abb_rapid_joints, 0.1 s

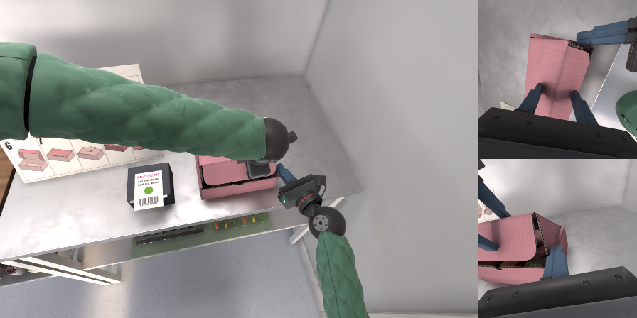R joints 8 18 -4 93 65 -30 -47, 867 -281 89, 88 44 -20, 45 -89 0, 0. L joints 91 1 -121 77 74 -61 8, 854 -178 144, 36 8 -93, -91 -19 -37, 55. Torso joints 904. Base. Camera 506 -119 689, 55 -5 -84, 0 -100 6
T_ROB_R: MoveAbsJ [8.3,17.6,-4.4,92.7,64.8,-29.7,-46.9], vmax, fine, tool0;
T_ROB_R: g_MoveTo 0.0;
T_ROB_L: MoveAbsJ [91.3,0.5,-121.2,76.9,73.9,-60.5,8.3], vmax, fine, tool0;
T_ROB_L: g_MoveTo 55.3;
Set_torso [904.4];
Set_base [0.0,0.0,0.0];

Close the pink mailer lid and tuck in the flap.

T_ROB_R: MoveAbsJ [8.3,17.5,-4.5,92.3,63.3,-30.4,-45.9], vmax, fine, tool0;
T_ROB_L: MoveAbsJ [90.7,0.4,-121.3,75.5,73.8,-60.1,7.4], vmax, fine, tool0;
T_ROB_L: g_MoveTo 55.1;
Set_torso [903.4];
